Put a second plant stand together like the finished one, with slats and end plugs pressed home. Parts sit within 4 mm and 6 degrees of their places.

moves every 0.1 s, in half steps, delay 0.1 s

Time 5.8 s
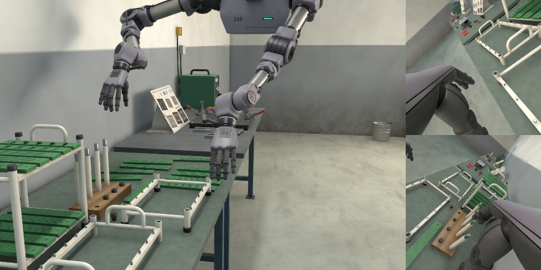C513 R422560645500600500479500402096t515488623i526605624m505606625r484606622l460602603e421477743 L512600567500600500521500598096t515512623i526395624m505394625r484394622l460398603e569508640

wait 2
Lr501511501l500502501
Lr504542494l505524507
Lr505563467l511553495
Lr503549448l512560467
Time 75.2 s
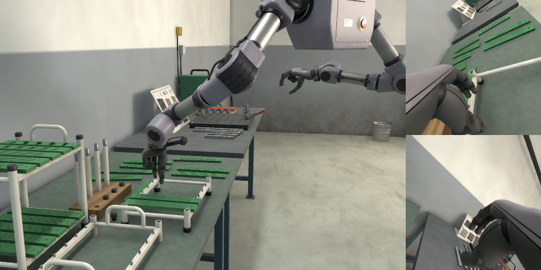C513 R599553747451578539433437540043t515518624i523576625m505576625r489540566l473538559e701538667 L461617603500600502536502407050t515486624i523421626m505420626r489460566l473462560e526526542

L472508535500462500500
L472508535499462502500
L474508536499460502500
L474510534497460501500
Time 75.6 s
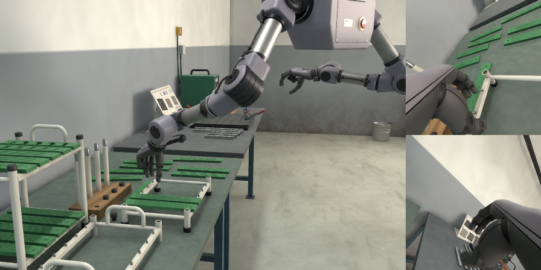C513 R599553747451578539433437540043t515518624i523576625m505576625r489540566l473538559e701538667 L455618610500600502560502420050t515486624i523421626m505420626r489460566l473462560e531536551

L474510534497460501500
L474508534499462502500
L474508536500462500500
L472510533498460499500
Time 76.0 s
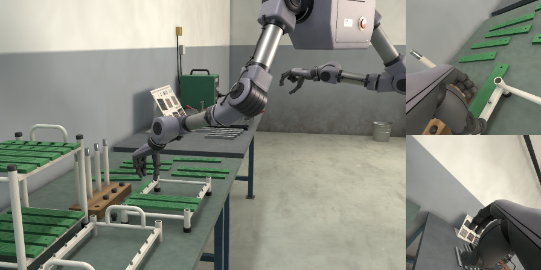C513 R599553747451578539433437540043t515518624i523576625m505576625r489540566l473538559e701538667 L450620617499600502580501440050t515486624i523421626m505420626r489460566l473462560e534544563

L472508533497460501500
L475510532497462501500
L476514528498464499500
L479520525500466500500
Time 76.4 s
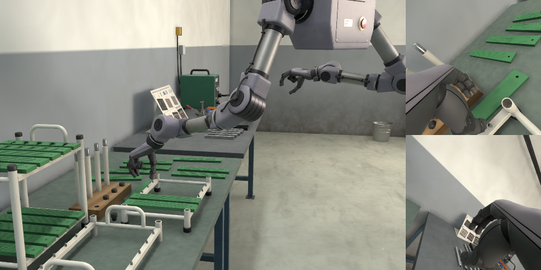C513 R599553747451578539433437540043t515518624i523576625m505576625r489540566l473538559e701538667 L444622624500600501594501465050t515486624i523421626m505420626r489460566l473462560e534549577

L488530517499478502500
L494538511
L499528504
hold
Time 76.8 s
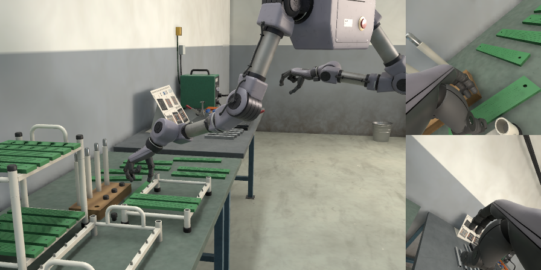C513 R599553747451578539433437540043t515518624i523576625m505576625r489540566l473538559e701538667 L442628628499600501598501478050t515486624i523421626m505420626r489460566l473462560e533551586

hold
hold
L499518502
L499532504498500499500
